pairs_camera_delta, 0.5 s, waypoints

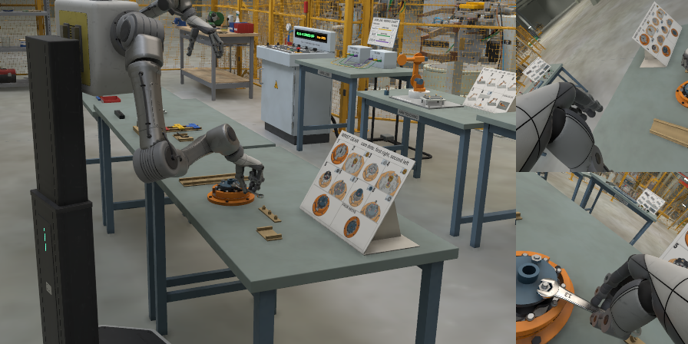R -32 58 2221, -2 93 37, 86 -17 48, 8, tips 17 40 134, 26 63 136, 7 65 135, -11 47 60. L -213 -462 2561, -2 96 28, -98 -8 20, 104, tips 9 10 133, 25 -112 135, 6 -113 135, -11 -113 131. Base. Camera 743, 2 -96 -28

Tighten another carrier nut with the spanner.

R: position x=-5 y=+1 z=-3 rotation rx=-0.2 ry=+3.0 rz=+1.0 grip=-8 thumb thumb_x=-1 thumb_y=+17 thumb_z=-7 index index_x=-2 index_y=-12 index_z=-4 middle middle_x=-1 middle_y=-10 middle_z=-4 ring ring_x=+0 ring_y=-1 ring_z=+0 | L: position x=+0 y=+0 z=+0 | base forward=+0 left=+0 turn_left=+0.0
